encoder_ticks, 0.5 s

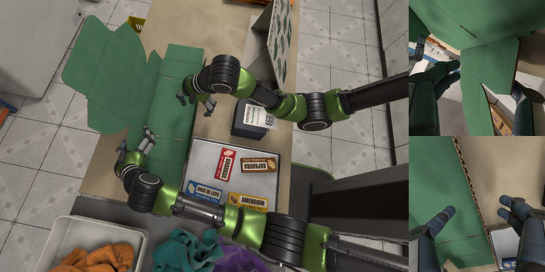R joints -10 29 94 -10 -84 -167, 667 -140 55, 0 0 -100, -99 11 0, 71, tips 0 -45 146, 12 44 147, -12 42 147. L joints -4 44 50 31 -46 -125, 825 13 60, 24 -88 -41, 82 41 -40, 53, tips 0 36 146, 12 -35 146, -12 -35 147. Torso joints 497. Base. Camera 590 201 727, 3 -34 -94, -97 -24 5
1936,2373,3119,1931,1095,153,71,0,-45,146,12,44,147,-12,42,147,2008,2548,2619,2400,1523,623,53,0,36,146,12,-35,146,-12,-35,147,497,0,0,2048

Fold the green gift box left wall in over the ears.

1950,2356,3146,1927,1115,148,32,0,-26,146,12,25,147,-12,23,147,2015,2545,2623,2405,1511,620,53,0,36,146,12,-34,147,-12,-34,147,497,0,0,2048
